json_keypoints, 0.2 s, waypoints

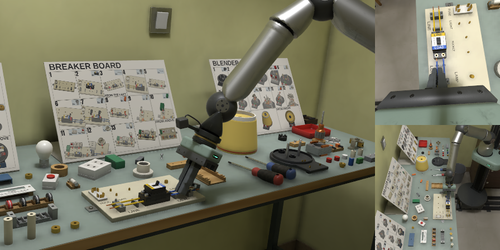R 655 30 34, 34 30 -89, 65 -76 0, 2. Camera 601 1122 500, 5 -96 -27, -99 -7 9
{"arm": {"points": [613.5, -5.9, 140.4, 647.5, 38.7, 33.7, 662.2, 21.7, 33.6]}}

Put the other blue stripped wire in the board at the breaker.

{"arm": {"points": [615.1, -3.3, 140.3, 649.9, 40.5, 33.7, 662.9, 25.3, 33.6]}}
